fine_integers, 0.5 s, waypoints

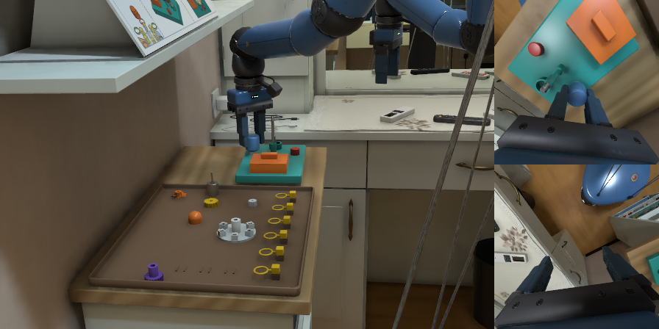R 333 -391 157, 0 0 -100, 0 100 0, 94. L 550 -39 61, 0 0 -100, 54 84 0, 33. Base. Camera -92 1110 481, 47 -81 -34, -87 -48 -5
33341,-39075,15667,0,-31415,-1,9400,55045,-3865,6072,-8813,-30100,-13,3257,0,0,0

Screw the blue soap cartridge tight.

33439,-39095,15656,4,-31412,7,9400,54973,-3945,5909,-23693,-20629,61,3055,14,-5,1
